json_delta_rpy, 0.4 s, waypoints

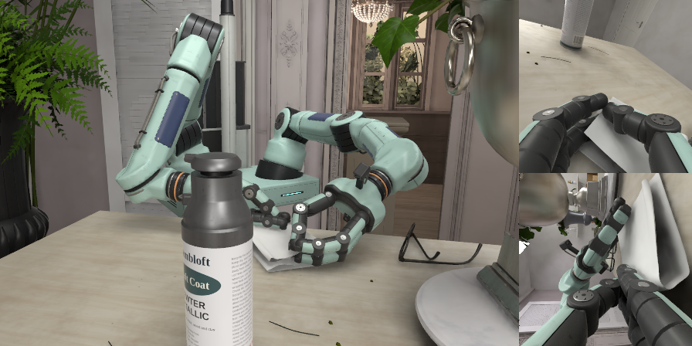R 674 -262 65, 71 69 -12, -9 -9 -99, 0, tips 0 21 174, 15 25 191, -15 23 191. L 794 -284 33, 9 -92 -37, -87 -26 42, 0, tips 0 7 175, 15 -6 177, -15 -8 177. Camera 1300 -670 294, -84 50 -22, 52 86 0

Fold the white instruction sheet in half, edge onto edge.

{"right": {"position": {"x": 0.0, "y": 0.0, "z": -26.0}, "thumb": {"thumb_x": 0.0, "thumb_y": 26.9, "thumb_z": -20.0}, "index": {"index_x": 0.0, "index_y": -11.1, "index_z": -1.5}, "middle": {"middle_x": 0.0, "middle_y": -9.6, "middle_z": -1.6}}, "left": {"position": {"x": -0.2, "y": 0.0, "z": -1.3}, "rotation": {"roll": -0.1, "pitch": 0.1, "yaw": 0.0}, "thumb": {"thumb_x": 0.0, "thumb_y": -4.9, "thumb_z": -2.0}, "index": {"index_x": 0.0, "index_y": 2.2, "index_z": -1.5}, "middle": {"middle_x": 0.0, "middle_y": 4.4, "middle_z": -2.1}}}
